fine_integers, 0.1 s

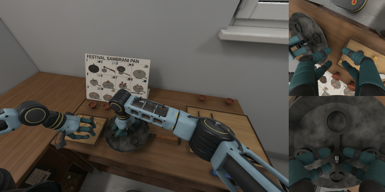R 392 162 54, 0 -1 -100, 74 -67 0, 23, tips 19 -20 109, 19 19 109, -19 19 109, -19 -19 109. L 324 314 106, 26 -38 -89, -31 84 -45, 23, tips 19 19 131, 19 -20 131, -19 -19 131, -19 20 131. Base. Head 12 45. Camera 132 20 585, 69 15 -71, 21 -98 0
39151,16157,5393,28708,12653,-92,2263,1850,-1951,10900,1857,1932,10919,-1857,1886,10923,-1857,-1878,10922,32429,31379,10622,-5464,28267,-6416,2286,1866,1934,13101,1857,-1972,13131,-1857,-1946,13104,-1857,1958,13131,0,0,0,2101,7838

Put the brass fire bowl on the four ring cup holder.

39192,16039,7225,28535,13025,-113,2251,1851,-1958,10894,1857,1910,10916,-1857,1966,10912,-1857,-1888,10917,32435,31377,10620,-5464,28267,-6415,2328,1867,1894,13083,1857,-1962,13136,-1857,-2025,13081,-1857,1993,13140,-5,6,2,2104,7838
